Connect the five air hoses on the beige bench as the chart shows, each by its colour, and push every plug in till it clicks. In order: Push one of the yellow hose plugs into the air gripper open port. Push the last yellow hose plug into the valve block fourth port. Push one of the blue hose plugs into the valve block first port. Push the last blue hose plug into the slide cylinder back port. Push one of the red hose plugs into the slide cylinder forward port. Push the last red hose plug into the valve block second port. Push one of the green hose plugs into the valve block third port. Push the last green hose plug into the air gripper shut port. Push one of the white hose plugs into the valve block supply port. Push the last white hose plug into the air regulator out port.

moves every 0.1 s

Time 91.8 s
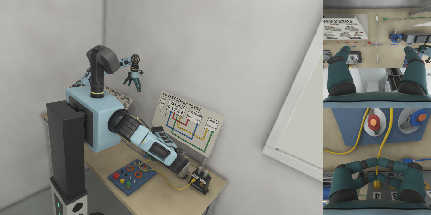C524 R520708497503600503426500567000t519495610i519508610m481506609r481494609e543647424 L463619588500600500574500433112t519566631i519434631m481412619r481587620e397597572

hold
hold
hold
R505500505
R505500506
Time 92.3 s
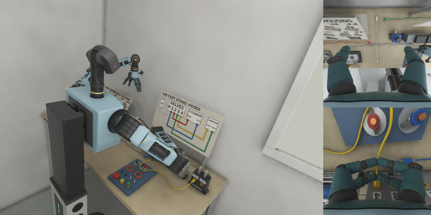C524 R520709498503600503426500567000t519495610i519508610m481506609r481494609e543647425 L463619588500600500574500433112t519566631i519434631m481412619r481587620e397597572

R506500506
hold
R504499504
hold
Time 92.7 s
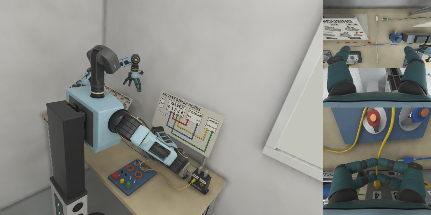C524 R521709498503600503426500567000t519495610i519508610m481506609r481494609e543647425 L463619589500600500574500433112t519566631i519434631m481412619r481587620e397597572

R503499504500501500500
hold
hold
hold
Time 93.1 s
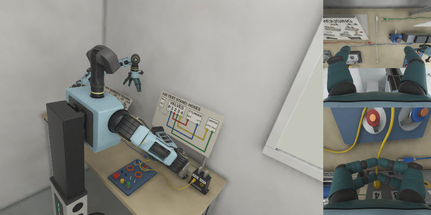C524 R520709498503600503426500568000t519495610i519508610m481506609r481494609e543647425 L463619588500600500574500433112t519566631i519434631m481412619r481587620e397597572

R503499502
R502499501
R501499500
R500499499
R499499498
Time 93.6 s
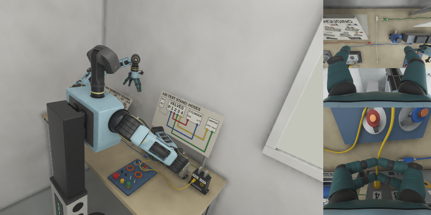C524 R520709498503600503426500568000t519495610i519508610m481506609r481494609e543647425 L463619589500600500574500433112t519566631i519434631m481412619r481587620e397597572

R498499497
hold
hold
Ri500492494m500493495r500507495
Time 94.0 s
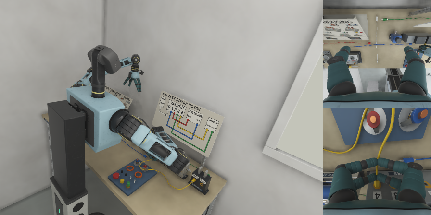C524 R520709498503600503426500568000t519495610i519508610m481506609r481494609e543647424 L463619589500600500574500433112t519566631i519434631m481412619r481587620e396597572

Rt500504497i500494496m500496497r500505497
Rr500504497
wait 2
Rt500500498i500498498m500500498r500501498
Rt500492499i500506499m500507499r500493499
Rt500490499i500511500m500512500r500488500
Rt500488500i500511500m500511500r500489500
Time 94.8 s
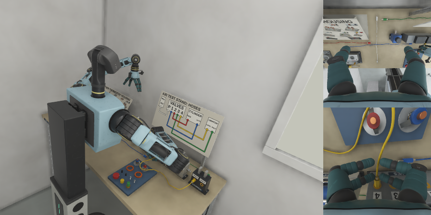C524 R520709498503600503426500568012t519486609i519514609m481514609r481486609e543647424 L463619589500600500574500433112t519566631i519434631m481412619r481587620e396597572

Rt500493500i500507500
hold
Rm500501500r500499500
hold
hold
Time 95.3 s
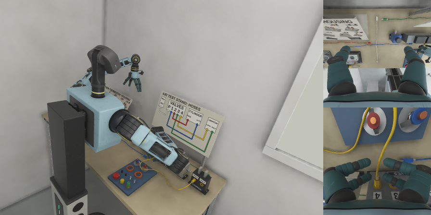C524 R520709498503600503426500568022t519481609i519519609m481519609r481481609e543647424 L463619589500600500574500433112t519566631i519434631m481412619r481587620e396597572

R499489498
R498477497500499500500e505490500
R501460491500497501500
R504448484499494501500
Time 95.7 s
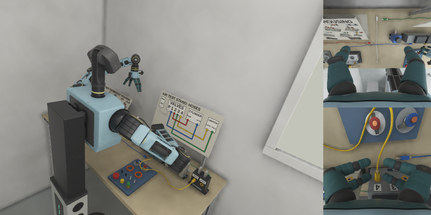C524 R520701497502600503425500567022t519481609i519519609m481519609r481481609e544644423 L463619589500600500574500433112t519566631i519434631m481412619r481587620e396597572

R511444472498491502500
R517446463497489501500
R523452454497488501500
R527457448497487501500
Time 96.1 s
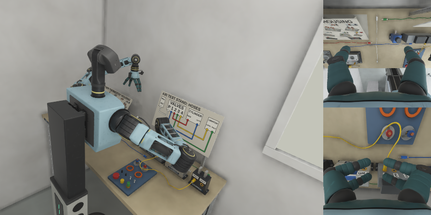C524 R525685486501600502418500558022t519481609i519519609m481519609r481481609e547635414 L463619589500600500574500433112t519566631i519434631m481412619r481587620e396597572

R530462444498487501500
R531466442498487501500
R532469441499487500500
R532472441499487500500
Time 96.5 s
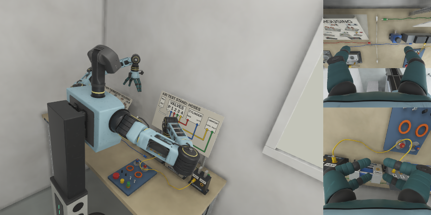C524 R534675468500600501411500546022t519481609i519519609m481519609r481481609e544621394 L463619589500600500574500433112t519566631i519434631m481412619r481587620e396597572

R533475441499487500500
R533477440499488500500
R534480440499488500500e453454453
R534483439499489500500
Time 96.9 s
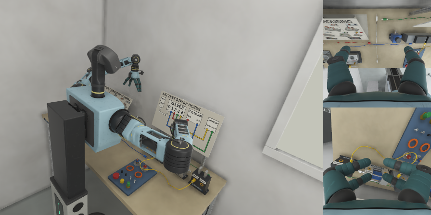C524 R544668450500600500406500534022t519481609i519519609m481519609r481481609e531603377 L463619589500600500574500433112t519566631i519434631m481412619r481587620e396597572

R535486439500489500500
R535489440500490500500
R531493447500491499500e466483481
R524496457499493499500
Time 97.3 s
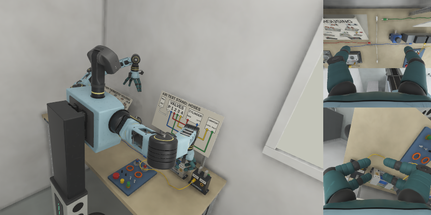C524 R554665432500600501403499524022t519481609i519519609m481519609r481481609e517594368 L463619589500600500574500433112t519566631i519434631m481412619r481587620e397597572

R515498472
R507500485
hold
hold
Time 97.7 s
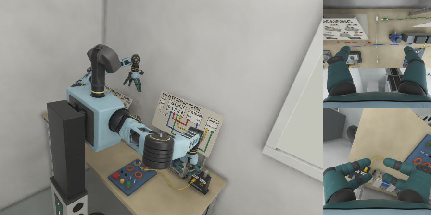C524 R557665427500600500402500521022t519481609i519519609m481519609r481481609e513593366 L464619589500600500574500433112t519566631i519434631m481412619r481587620e396596572

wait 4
R498499500
hold
hold
R498499500
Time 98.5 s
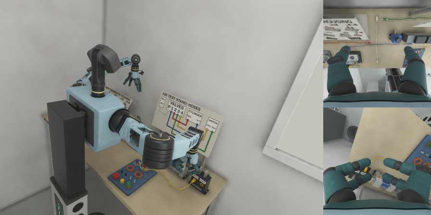C524 R557665427500600500402500521022t519481609i519519609m481519609r481481609e513593366 L463619589500600500574500433112t519566631i519434631m481412619r481587620e396596572

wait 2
Lm500501501r500499500
Lm500506504r500495504
Lm500514508r500487508
Lm500518510r500482510
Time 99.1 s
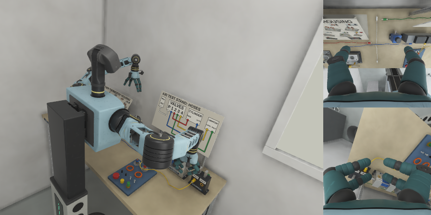C524 R557665427500600500402500521022t519481609i519519609m481519609r481481609e513593366 L463619589500600500574500433112t519566631i519434631m481421625r481579625e396596572

Lm500516508r500484508
hold
hold
hold
hold
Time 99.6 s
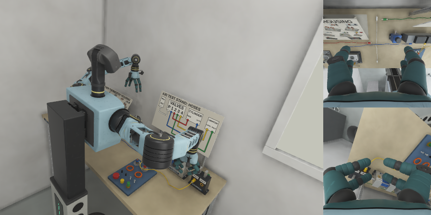C524 R557665427500600500402500521022t519481609i519519609m481519609r481481609e513593366 L463619589500600500574500433112t519566631i519434631m481433631r481567631e396596572

L492506494500501500500t500488500i500512500m500513500r500487500
L485512488500503500500e480502499
L474522479500505500500t500489500i500512500m500512500r500488500e463502496
L465530473500507500500t500489500i500511500m500511500r500489500
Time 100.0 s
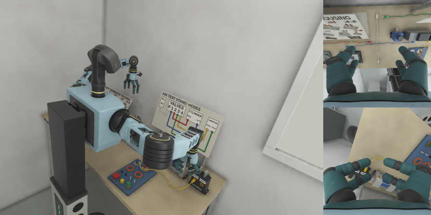C524 R557665427500600500402500521022t519481609i519519609m481519609r481481609e513593366 L459623585500600501572501431091t519553631i519447631m481447631r481553631e391597572

L460537469499508500500t500489497i500512498m500512497r500488497
L458541467499509500500t500489493i500511493m500512493r500488493
R499500500 L458544468499509500500t500485485i500513487m500514486r500486486
L458545469499509500500t500485484i500516483m500516484r500484484
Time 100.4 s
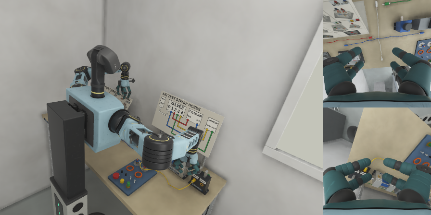C524 R556665427500600500402500521022t519481609i519519609m481519609r481481609e513594366 L447635576500600501565501424057t519535621i519462623m481463622r481537622e376602570

L458547471499510500500t500488487i500513486m500513486r500487486
L459548472499510500500t500491491i500510489m500509490r500491490
L459550474499511500500t500492496i500508494m500508494r500492494
L460551476499512500500t500491498i500508497m500508497r500492497
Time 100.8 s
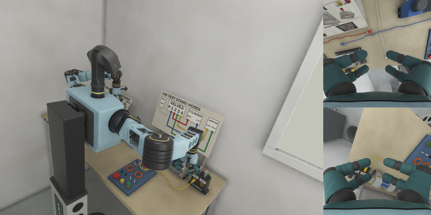C524 R556665427500600500402500521022t519481609i519519609m481519609r481481609e513594366 L434651568500600501557500418031t519523610i519475610m481476610r481524610e360608564

L461552479499512501500t500498499i500504499m500504499r500496499
L463552480499513501500t500495497i500506496m500506496r500494496
L464553482499513500500t500497500i500505500m500505500r500495500
L465553483500513500500t500496498i500507496m500507496r500493496
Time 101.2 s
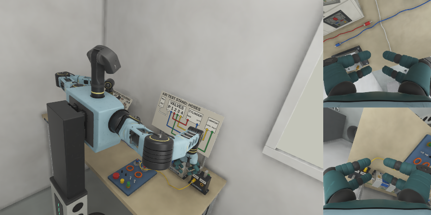C524 R556665427500600500402500521022t519481609i519519609m481519609r481481609e513594366 L423667563500600500545500411019t519517608i519482608m481482608r481518608e348612554

L465555485500512500500t500492495i500513492m500512492r500488492
L466554487500512500500t500499499i500502499m500502499r500498499
L470548490500510500500t500496500i500505499m500505499r500495499
L476538493500508500500t500503503i500494505m500495505r500506505
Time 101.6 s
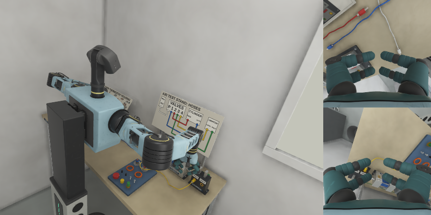C524 R556665427500600500402500521022t519481609i519519609m481519609r481481609e513594366 L413683560500600500534500406008t519513607i519489605m481489605r481511605e340612546

L485524495m500495504r500505504
L492513497500503500500
hold
hold
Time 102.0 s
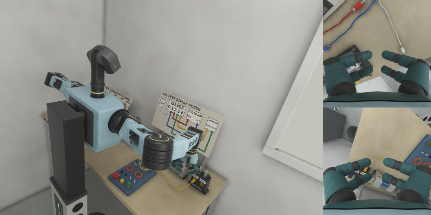C524 R556665427500600500402500521022t519481609i519519609m481519609r481481609e513594366 L410688559500600500531500405016t519516609i519484609m481484609r481516609e339611543

L499500500
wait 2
L500500498499499499500
L501500495497497498500
L504501490494493496500
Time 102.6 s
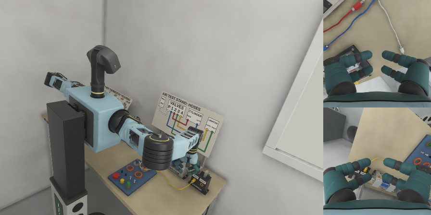C524 R556665427500600500402500521022t519481609i519519609m481519609r481481609e513594366 L410688559501600498532498405017t519516609i519483609m481484609r481516609e339611543

L507501485489489494500
L510500480484484492500
L515498477480478490500e499495497
L520495475476472488500
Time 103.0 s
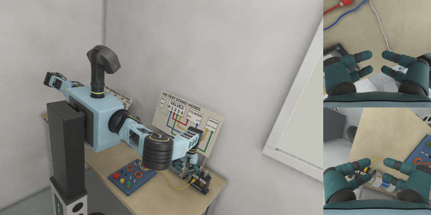C524 R556665427500600500402500521022t519481609i519519609m481519609r481481609e513594366 L414688552510598483547480414017t519516609i519483609m481483609r481516609e338611542

L525490476472466486500e499489497
L530484480469459485500e500487497
L534478489466453485500e499484497
L538473501464446485500e500483497
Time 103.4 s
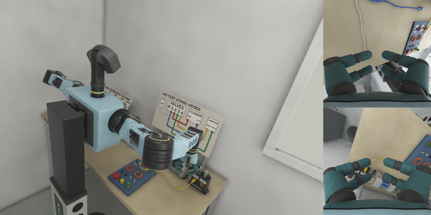C524 R556665427500600500402500521022t519481609i519519609m481519609r481481609e513593366 L423683545535586462571449452017t519516609i519483609m481483609r481517609e338607542

Re500499501 L539468517461440486500e501482498
L538466535460433487500e502480499
L533466555458428488500e503479500
L524470573457423490500e505478501
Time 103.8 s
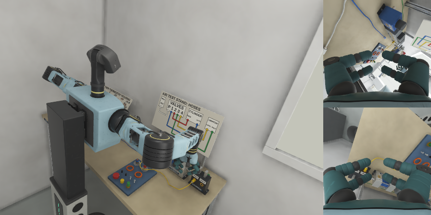C524 R556665427500600500402500521022t519481609i519519609m481519609r481481609e513593367 L437672555570563468571436530017t519516609i519483609m481483609r481517609e338601541

L511477589456420492500e507478502
L495486600456418494500e509477504
L479496605456416495500e511477506
L462506604456415496500
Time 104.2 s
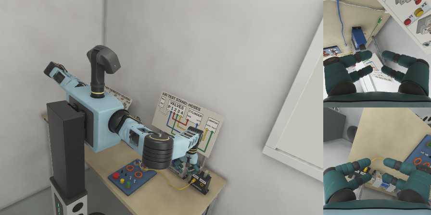C524 R556665427500600500402500521022t519481609i519519609m481519609r481481609e513593367 L437667586584553509511466593017t519516609i519483609m481483609r481517609e341595543

L447515596456415497500
L435523583456416498500
L428528566457418499500e518480513
L427532547458421500500
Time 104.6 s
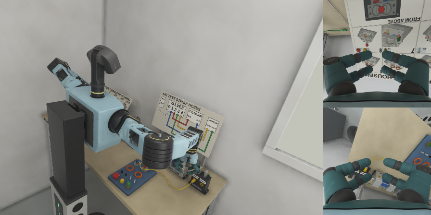C524 R556665427500600500402500521022t519481609i519519609m481519609r481481609e513593367 L419674614558567546432509573017t519516609i519483609m481483609r481517609e346588546

L430534527459424500500
L436534509460429501500e519490515
L445528496463434501500e519491514
L455522486466440501500e521490514
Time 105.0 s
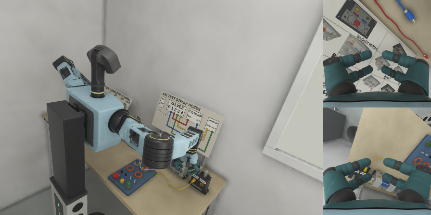C524 R556665427500600500402500521022t519481609i519519609m481519609r481481609e513593367 L398685618522587544403524500017t519516609i519483609m481483609r481517609e352584550

L467516479468445501500e522490514
L478511475471451501500e521491513
L488508473473458500500e520493513
L495505473476464500500e518495512
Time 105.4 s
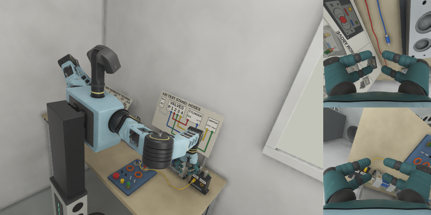C524 R556665427500600500402500521022t519481609i519519609m481519609r481481609e513593367 L390689611503598521417514446017t519516609i519483609m481483609r481517609e358582554

L501504475479470499500e516497510
L504502478483476499500
L505501483487482499500e510500506
L504500487491488500500
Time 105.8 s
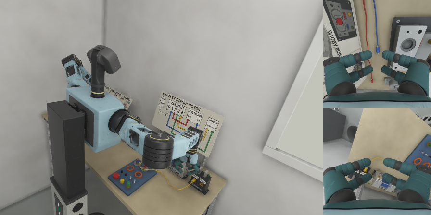C524 R556665427500600500402500521022t519481609i519519609m481519609r481481609e513593367 L391690604500600504434503425017t519516609i519483609m481483609r481517609e363581556

L502500492494493500500
hold
hold
hold
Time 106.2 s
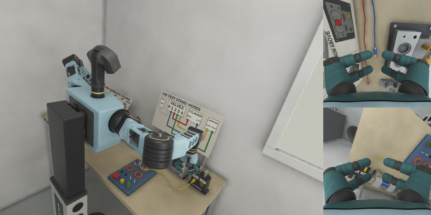C524 R556665427500600500402500521022t519481609i519519609m481519609r481481609e513593367 L392690603500600500437500422017t519516609i519483609m481483609r481517609e364581557

hold
hold
hold
L499499500
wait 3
L499501500
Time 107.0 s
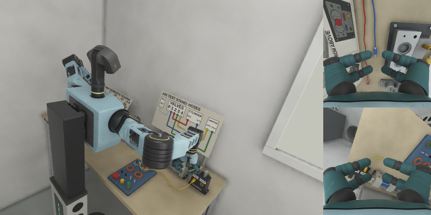C524 R556665427500600500402500521022t519481609i519519609m481519609r481481609e513593367 L392690603500600500437500422017t519516609i519483609m481483609r481517609e363581557

L500507502
L501516505
L502528508
L502539510e506531518
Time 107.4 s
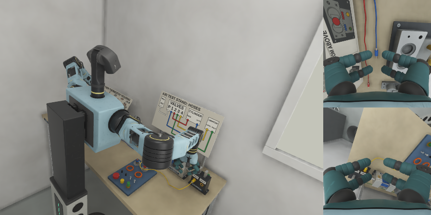C524 R556665427500600500402500521022t519481609i519519609m481519609r481481609e513593367 L392696605500600500437499422017t519516609i519483609m481483609r481517609e364585559

L502546508
L502549505
L501543502
L500535500
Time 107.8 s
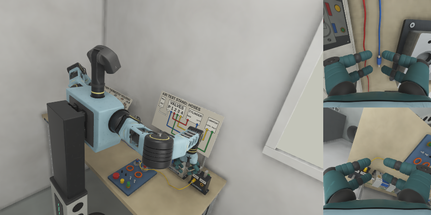C524 R556665427500600500402500521022t519481609i519519609m481519609r481481609e513593367 L393710607499600499437499422017t519516609i519483609m481483609r481517609e366595565

L499522499
hold
hold
hold
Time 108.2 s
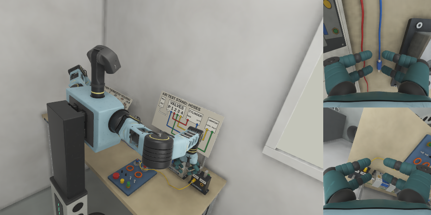C524 R556665427500600500402500521022t519481609i519519609m481519609r481481609e513593366 L393714607500600500437500422017t519516609i519483609m481483609r481517609e367599566

hold
hold
L499505499
L499511498
L498515498
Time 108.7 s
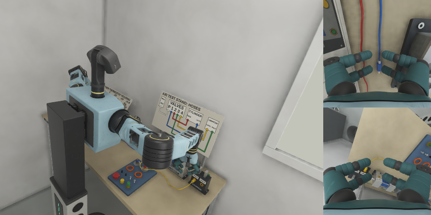C524 R556665427500600500402500521022t519481609i519519609m481519609r481481609e513593367 L393716606500600500437500422017t519516609i519483609m481483609r481517609e368600566

L498517498
L499517499
L499517499
L499513500
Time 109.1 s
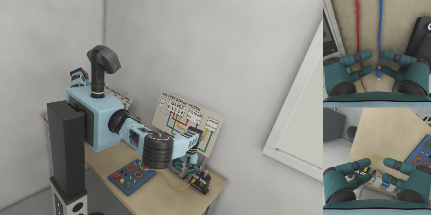C524 R556665427500600500402500521022t519481609i519519609m481519609r481481609e513593367 L393721606500600500437500422017t519516609i519483609m481483609r481517609e369604568

hold
hold
L500500499
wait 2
Lt500495500i500505500m500505500r500495500
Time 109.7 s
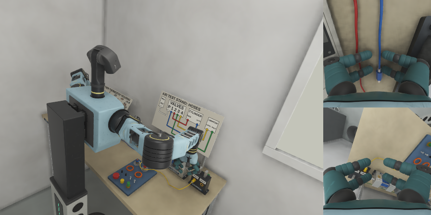C524 R556665427500600500402500521022t519481609i519519609m481519609r481481609e513593367 L393723606500600500437500422017t519516609i519483609m481483609r481517609e370605568

hold
Lt500495500r500495500
Lt500495500i500505500m500505500r500495500
Lt500495500i500505500m500505500r500495500
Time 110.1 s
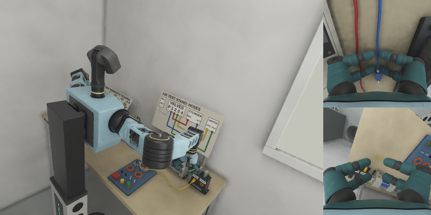C524 R556665427500600500402500521022t519481609i519519609m481519609r481481609e513593367 L393723606500600500437500422005t519510609i519488609m481489609r481511609e370605568

Lt500495500m500505500r500495500
Lt500495500i500505500m500505500r500495500
Lt500495500i500505500m500505500r500495500
Lt500495500m500505500r500495500
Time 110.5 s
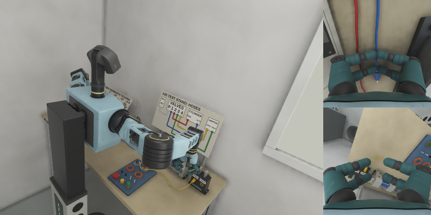C524 R556665427500600500402500521022t519481609i519519609m481519609r481481609e513593367 L393722606500600500437500422000t519506610i519491610m481492610r481508610e370605568

Lt500498498i500503498m500503498r500497498
L499500499t500496496i500506495m500506495r500494495
L499497499i500507495
L499492499t500495497e499493499
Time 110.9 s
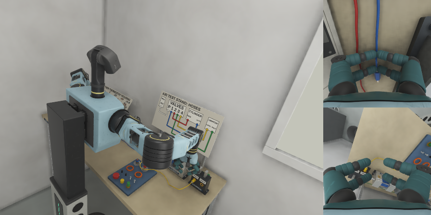C524 R556665427500600500402500521022t519481609i519519609m481519609r481481609e513593367 L393722606500600500437500422000t519505610i519492610m481493610r481507610e370605568

L499488499t500496498i500505497m500505497r500495497
L499486499
L499486499
L500486499
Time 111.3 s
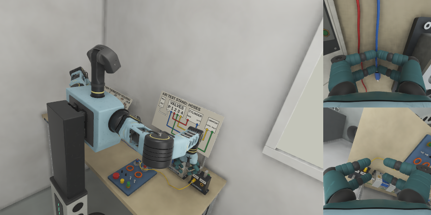C524 R556665427500600500402500521022t519481609i519519609m481519609r481481609e513593367 L393719606500600500437500422000t519505610i519491610m481492610r481507610e369602567

L500487499
L500488499
hold
hold
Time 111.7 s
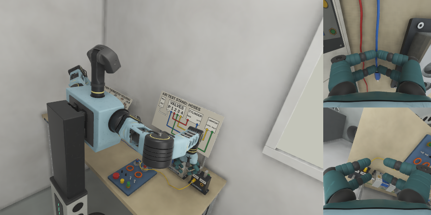C524 R556665427500600500402500521022t519481609i519519609m481519609r481481609e513593367 L393715606500600500437500422000t519505611i519491610m481492610r481507610e367600566

hold
hold
L500491499500499500500
L499482499
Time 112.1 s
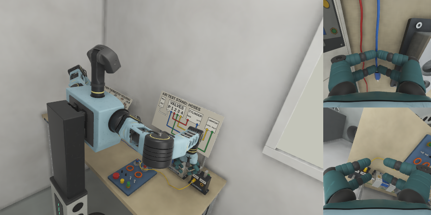C524 R556665427500600500402500521022t519481609i519519609m481519609r481481609e513593367 L393714606500600500437500422000t519505611i519491610m481492610r481507610e367599566

L498468498500498500500e492478490
L496458497500498500500
L493451495500497500500
L490448493500496500500e491462479
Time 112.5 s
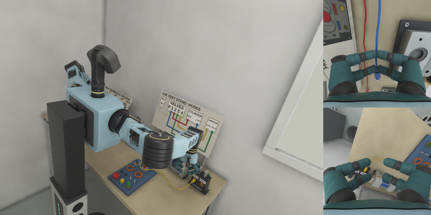C524 R556665427500600500402500521022t519481609i519519609m481519609r481481609e513593367 L392701606500600501439501421000t519505611i519491610m481492610r481507610e364592562

L485449491499495500500t500496497i500506496
L481451489499494500500m500506496r500494496
L474454486499494500500i500507496
L469458484499494501500e491466469
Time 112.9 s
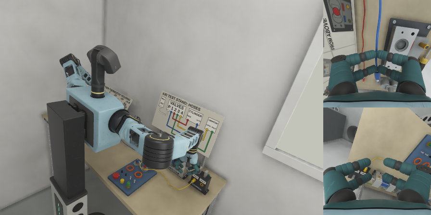C524 R556665427500600500402500521022t519481609i519519609m481519609r481481609e513593367 L386687603501600501444501417000t519505610i519492610m481492610r481507610e360580554

L464462482499494501500
L460465481499494501500
L458468482499494500500
L455471483499494500500e490480468
